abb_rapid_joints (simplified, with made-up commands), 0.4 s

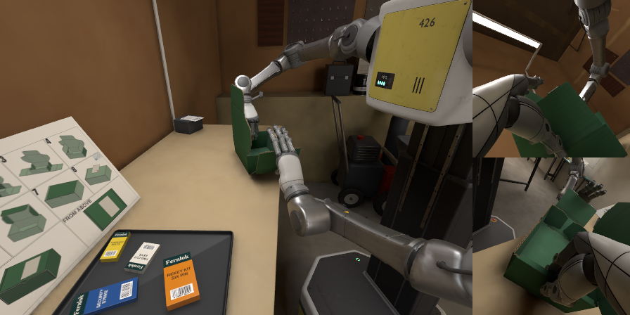R joints 15 84 -42 99 -59 60 86, 418 -392 910, 0 0 -100, -3 100 0, 3, tips 16 36 135, 25 55 136, 6 56 134, -11 57 131. L joints 31 35 -83 104 29 41 6, 401 -103 938, 6 -97 -24, -1 24 -97, 104, tips 11 -5 135, 28 -148 113, 5 -156 120, -17 -149 113. Torso joints 784. Camera 636 527 1263, -14 -89 -43, -98 17 -4
T_ROB_R: MoveAbsJ [15.4,84.0,-41.8,98.7,-58.6,59.9,86.2], v10, fine, tool0;
T_ROB_R: g_MoveTo 3.1;
T_ROB_R: Set_thumb [16.1,36.1,134.7];
T_ROB_R: Set_index [25.4,54.7,135.9];
T_ROB_R: Set_middle [5.6,56.0,134.1];
T_ROB_R: Set_ring [-11.0,56.6,131.3];
T_ROB_L: MoveAbsJ [30.9,35.2,-83.3,103.6,28.7,41.0,6.3], v10, fine, tool0;
T_ROB_L: g_MoveTo 103.7;
T_ROB_L: Set_thumb [11.0,-4.9,135.3];
T_ROB_L: Set_index [28.3,-147.6,113.2];
T_ROB_L: Set_middle [5.0,-155.5,119.6];
T_ROB_L: Set_ring [-17.1,-148.7,112.9];
Set_torso [784.3];

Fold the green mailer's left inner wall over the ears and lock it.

T_ROB_R: MoveAbsJ [15.3,83.2,-42.2,98.0,-58.8,59.7,85.8], v10, fine, tool0;
T_ROB_R: g_MoveTo 0.0;
T_ROB_R: Set_thumb [22.0,77.9,114.5];
T_ROB_R: Set_index [19.0,31.4,123.8];
T_ROB_R: Set_middle [5.5,47.5,129.8];
T_ROB_R: Set_ring [-11.1,50.6,128.6];
T_ROB_L: MoveAbsJ [25.9,33.3,-80.3,104.5,29.4,38.4,1.5], v50, fine, tool0;
T_ROB_L: Set_thumb [11.5,-7.9,133.4];
T_ROB_L: Set_index [28.1,-150.4,110.3];
T_ROB_L: Set_middle [5.0,-155.9,119.0];
T_ROB_L: Set_ring [-17.1,-149.0,112.8];
